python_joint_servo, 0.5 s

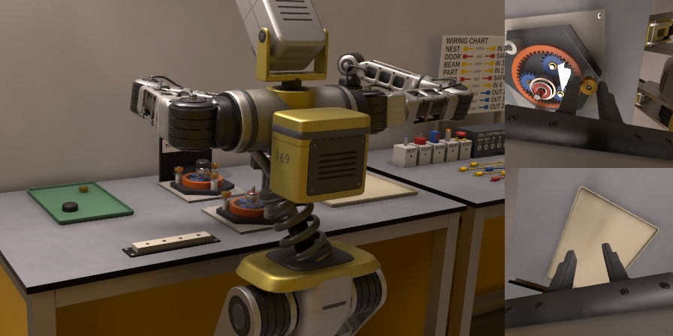R joints 84 90 -69 120 -82 103 -97, 318 -394 1022, 0 0 -100, 79 61 0, 40. L joints 91 -4 -96 115 89 -84 -169, 224 -80 920, 0 0 -100, -95 31 0, 26. Torso joints 403. Base. Camera -1112 825 1409, 82 -52 -25, -53 -85 4
right.servo_j([1.473, 1.572, -1.205, 2.096, -1.436, 1.806, -1.691])
right.gripper.move(0.040)
left.servo_j([1.593, -0.077, -1.680, 2.000, 1.546, -1.464, -2.949])
left.gripper.move(0.026)
torso.move(0.403)
base.move(0.000, 0.000, 0.000)

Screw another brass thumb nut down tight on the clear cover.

left.servo_j([1.581, -0.076, -1.673, 2.000, 1.540, -1.475, -2.447])
left.gripper.move(0.032)
